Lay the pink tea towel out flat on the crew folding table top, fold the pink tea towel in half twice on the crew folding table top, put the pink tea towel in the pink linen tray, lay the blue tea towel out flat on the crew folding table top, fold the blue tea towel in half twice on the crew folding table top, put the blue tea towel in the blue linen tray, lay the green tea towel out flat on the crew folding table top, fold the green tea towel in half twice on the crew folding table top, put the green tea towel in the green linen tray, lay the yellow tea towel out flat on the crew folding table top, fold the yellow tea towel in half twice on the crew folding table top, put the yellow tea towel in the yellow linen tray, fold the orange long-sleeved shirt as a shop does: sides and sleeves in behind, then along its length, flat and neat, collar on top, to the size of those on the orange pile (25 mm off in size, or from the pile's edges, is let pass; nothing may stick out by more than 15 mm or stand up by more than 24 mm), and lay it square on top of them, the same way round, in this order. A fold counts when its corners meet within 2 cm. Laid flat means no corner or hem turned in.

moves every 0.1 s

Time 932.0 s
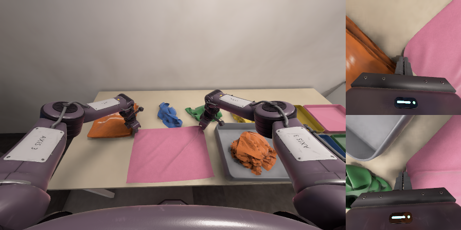C550 R553676370497600503436500423002e577570306 L437680368503600504569501428001e419569304 E500550

R502487485505490506500 L499483483505509495500
R501485482506488507500 L500482480507511494500
R500484481507487507500 L501481478508512493500
R500483480507487507500 L501482478508512492500
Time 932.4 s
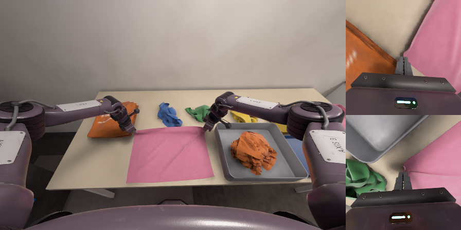C550 R553670364486599510450502414002e595564300 L437672360512598512557503418001e400561296 E500550

R500482479506487508500 L501482478507512492500
R500483479506487508500 L500483478507512492500
R500484479507486508500 L500485477508512492500
R500485479507486508500 L500486476508513492500
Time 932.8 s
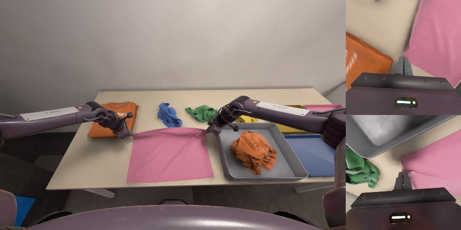C550 R553662355473595516468507406002e610560289 L437664351527594520542507410001e386557283 E500550

R500486479507486508500 L500486476508513492500
R500487479508486508500 L500486477508513492500
R500487479508486508500 L500487477508513493500e484493472
R500488479507485508500 L501487476508514492500e486494472
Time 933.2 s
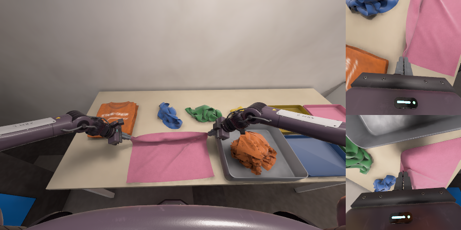C550 R553656348460590519485514402002e620558277 L437658342540588524527514405001e377555270 E500550

R500488479507485508500e512493480 L502487475509514492500e487496471
R500491479506486506500 L501489475508513494500
R501494479506487504500 L501493475507512497500
R500502478505487499500 L501501475506512501500
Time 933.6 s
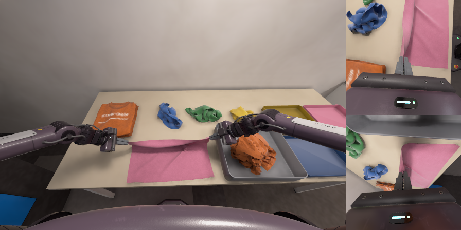C550 R553652338446583518506525403002e625557269 L437653331554581525507525404001e372554258 E500550

R500508477503487494500 L502507474506512506500
R501512476502487490500 L501512473505511509500
R502514475503488489500 L500514473505510510500
R501515475503488489500 L500515474505510510500
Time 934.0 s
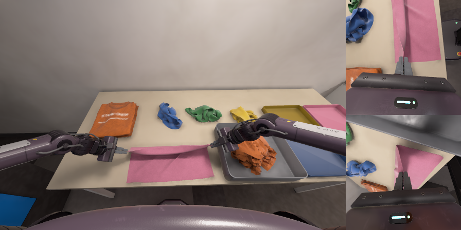C550 R553656327454588512528527408002e625556268 L438657319548585523488533406001e371554252 E500550

R501515475503488489500 L500515474505511510500
R500516477503489490500 L500516474504510510500
R500518479502490490500 L500517476504509509500
R500519480502490491500 L501517478504509508500e500505496
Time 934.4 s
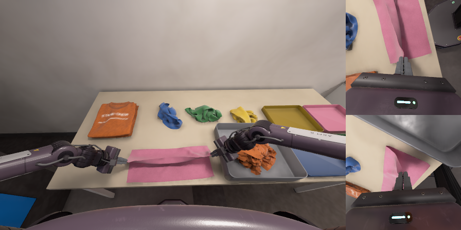C550 R554663318467594509547525415002e624558270 L438664309539589523469536412001e370555251 E500550

R500519480502490491500e496501509 L502517479504509508500
R500518480502490491500e495502510 L501517478504508508500
R500517482503491492500e494502510 L501517478504508508500
R500518482503491492500 L501518479504508508500e500508498
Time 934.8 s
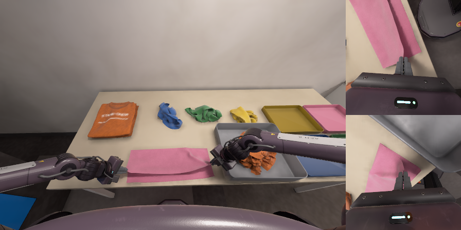C550 R554671310478597508562520424002e622560274 L438671299531592523453536419001e371557251 E500550

R500517483502492492500 L501517481504508507500
R500517485501493493500 L501516484503507506500
R501515489501494495500 L501513488503505505500
R501513492501496496500 L500512490502503504500
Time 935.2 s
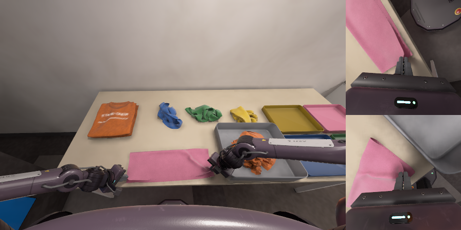C550 R554677304487599508572515432002e619562278 L439677293524594525442535426001e371560252 E500550

R501511493501497497500 L501511492502503503500
R500508495e499505499 L501508495
R500505496501498499500e501504496 L500506496500501501500e500503497
Re501502497
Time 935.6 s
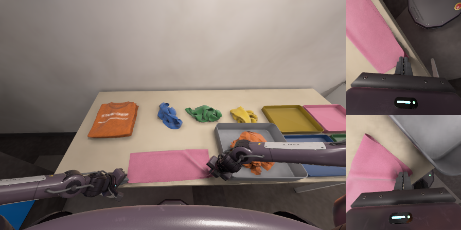C550 R554681301490599509575514435002e618566278 L439681291522594526439534429001e372563253 E500550

R501501499500500500500 L500502498
L501501500501500500500
R501501500
hold
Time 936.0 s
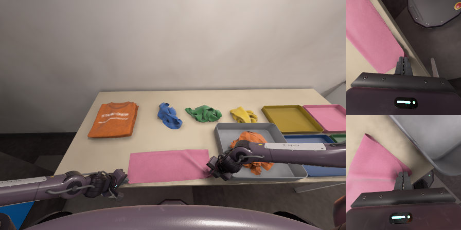C550 R554681302490599509574514435002e618566278 L439681291522594526439534429001e372563253 E500550

L500500499
hold
R500501500
R500502501
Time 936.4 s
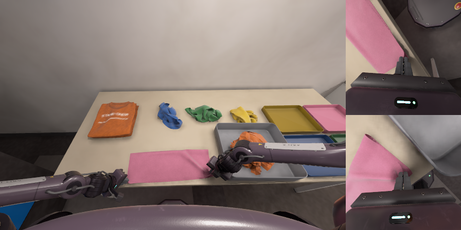C550 R554681302490599509574514435002e618566278 L439681291522594526439534429001e372563253 E500550

hold
hold
hold
R500503499 L500503499
R501505499 L500506499
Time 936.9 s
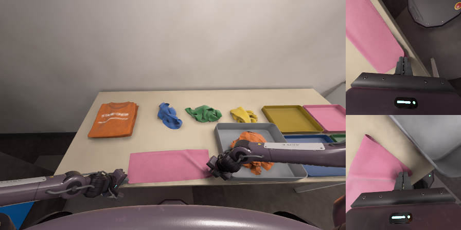C550 R554681302490599509574514435002e618566278 L439681291522594526439534429001e372563253 E500550

R501508498 L500508500
R501509498500500500515 L500509500500500500514
R502508498500500500507 L499507500500500500505
R502506498500500500519 L499505499500500500510
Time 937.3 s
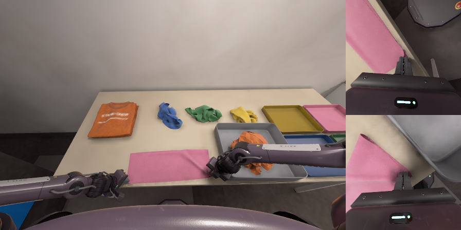C550 R554684302490599509574513434002e618568278 L439685291522594526439534429001e373565254 E500550

hold
R501501498501500500516 L500502497500500500513
R502501497 L499501497
R504501496 L497501495
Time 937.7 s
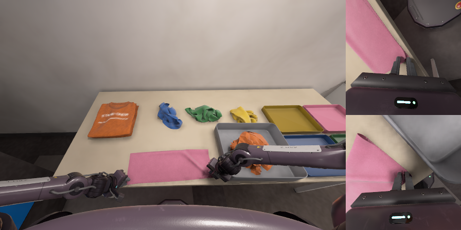C550 R555685301490599509574514434009e618568278 L438685291523594526439535429016e373565254 E500550

R505500495 L496501494
R507500493 L496501494
R508501493 L496501494
R507500493 L495500494
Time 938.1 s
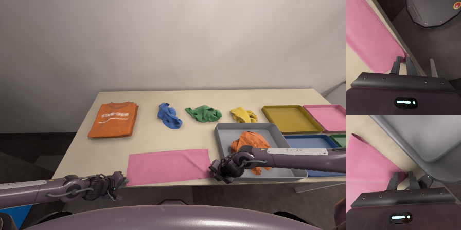C550 R558685299490599510574514434028e620567275 L436685289522594526439534429016e372564252 E500550

R506495494 L496496495
R504489495 L497491496
R504482497 L498484497
R503477498 L498480498
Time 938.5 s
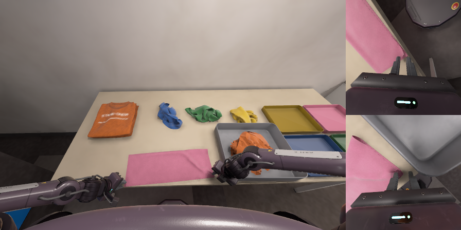C550 R560680297490599510574514434028e623564270 L435680287522594526439534429016e371561248 E500550

R502479498 L499481498
R501484497 L500485498
R500492499 L501492498
hold
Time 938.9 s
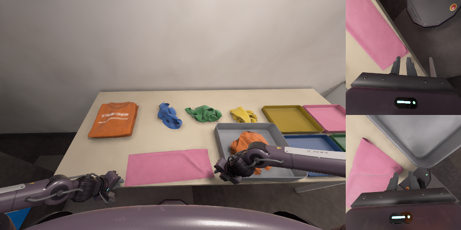C550 R560672297490599510574514434028e625561267 L434674287522594526439534429016e370557243 E500550

L500501500
hold
B500501500
B500508500
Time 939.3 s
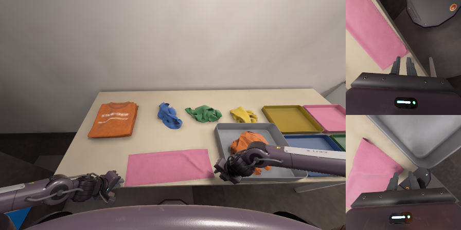C550 R560672297490599510574514434028e625561267 L435674287522594526439534429016e369557242 E500550

B499521500
R498500499 B499534499
B499544499
B498550499
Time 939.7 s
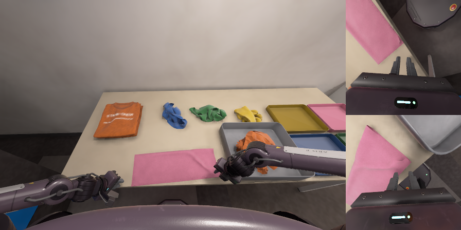C550 R559672297490599510574514434028e624561268 L433674287522594526439534429016e368557243 E500550

B498550499
B499544499
B499534500
B499521500
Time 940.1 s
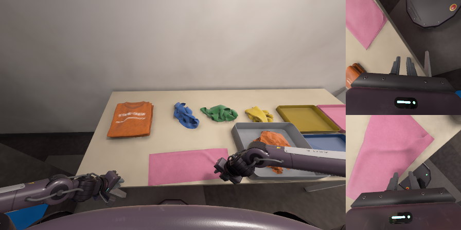C550 R561672297490599510574514435028e627561267 L435674287523594526439535429016e371557243 E500550

hold
hold
hold
hold
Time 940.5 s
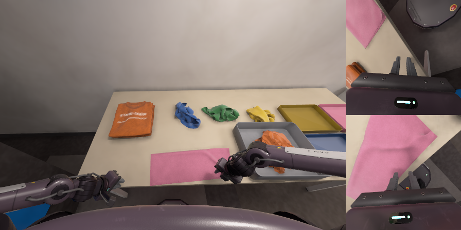C550 R560673297490599509574514434028e625561267 L435673287522594526439534429016e369557243 E500550

hold
hold
hold
hold
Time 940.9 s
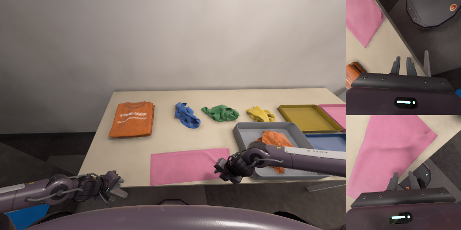C550 R560672297490599510574514434028e626561267 L435674287523594526439534429016e370557243 E500550

hold
R495501498500498500500 L503500502500501501500
R486500497500496499500 L505500505499503501505
R472500497500493498500 L509500511498506501500
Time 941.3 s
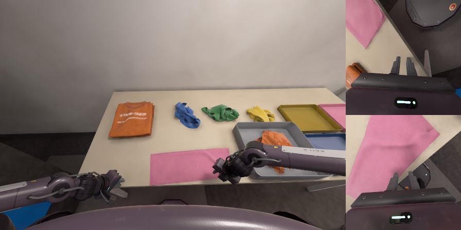C550 R557672296490599509576513437028e624562270 L435673288522594525437533430016e369557244 E500550

R460500496500490497500 L513500516497509502500
R453500495500489497500 L515499519497510503500
R452500495501488497500e458513547 L515499519497510503507
R452500494501487496500e451512546 L515498517496511503500
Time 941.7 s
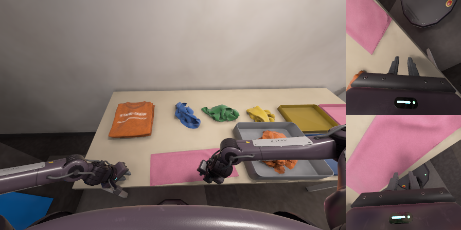C550 R538671294493599508586510450028e610568288 L442672295522596518427528438023e372561255 E500550

R451500494500487496500e446513540 L515497517496511503500
R450501494500488497500e443513534 L515498519497510503500
R451501493500488497500e442511528 L515500519497510503504
R452501494500487497500 L516499519497511504500
